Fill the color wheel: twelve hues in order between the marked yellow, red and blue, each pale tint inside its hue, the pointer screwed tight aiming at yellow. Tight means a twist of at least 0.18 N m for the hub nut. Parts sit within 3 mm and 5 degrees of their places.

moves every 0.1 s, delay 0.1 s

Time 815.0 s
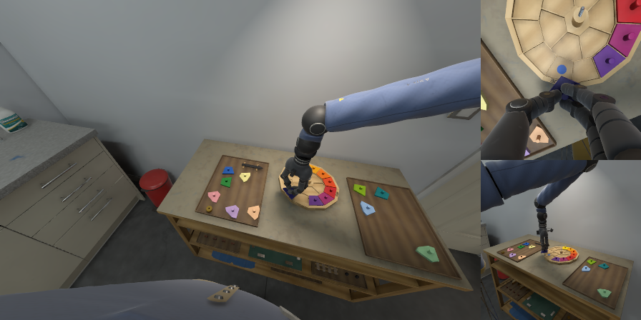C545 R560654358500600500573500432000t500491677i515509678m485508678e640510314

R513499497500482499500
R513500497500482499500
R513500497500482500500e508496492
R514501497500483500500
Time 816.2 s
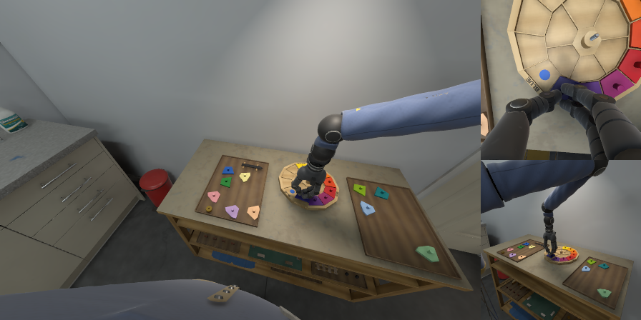C545 R573661356500600500598500479000t500491676i515509678m485507678e649515308

Ri500496499
hold
hold
Rt500503498m500497499
hold
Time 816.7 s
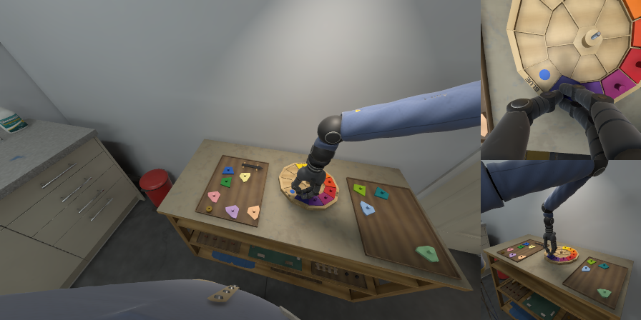C545 R573662356500600500598500479000t500493676i515506677m485506677e649516308

Rm500498499
Rt500499500i500502500m500502500
Rt500492501i500508501m500508501
Rt500488501i500512501m500512501
Rt500489501i500512501m500512501
Ri500510501m500510501
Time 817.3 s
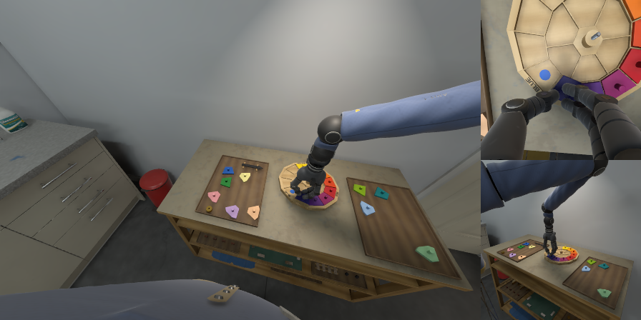C545 R573662356500600500598500479011t500482677i515515678m485515678e649516308

Ri500508500m500507500
Ri500502500m500502500
Ri500499500m500499500
R501498499m500498500
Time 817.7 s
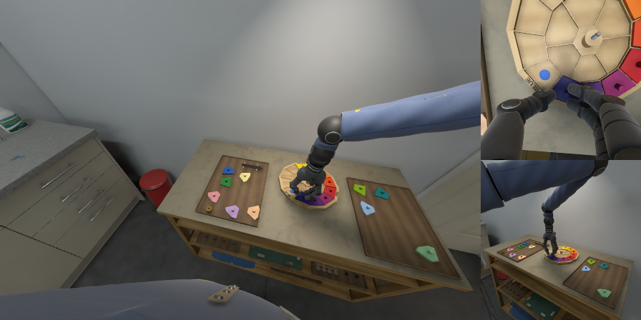C545 R573662356500600500598500479019t500480677i515521678m485521678e649516308

R504499498i500498500
R504500498
R502502498
R500503499
